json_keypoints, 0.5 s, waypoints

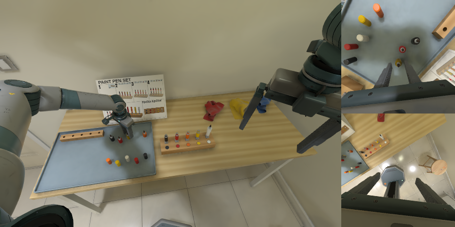R 394 -199 488, -1 0 -100, -34 -94 0, 128. L 590 367 49, -1 0 -100, 43 90 -1, 44. Base. Camera 134 15 814, 65 13 -75, 19 -98 0
{"right": {"points": [394.6, -199.2, 608.1, 419.4, -129.9, 487.8, 368.6, -268.9, 488.4]}, "left": {"points": [590.6, 367.5, 168.6, 603.5, 396.2, 48.4, 575.8, 338.1, 48.8]}, "base": [0.0, 0.0, 0.000]}

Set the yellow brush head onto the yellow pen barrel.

{"right": {"points": [394.2, -199.2, 608.2, 419.0, -130.0, 487.9, 368.2, -269.0, 488.5]}, "left": {"points": [590.8, 367.6, 147.5, 604.1, 396.4, 27.3, 576.4, 338.3, 27.6]}}
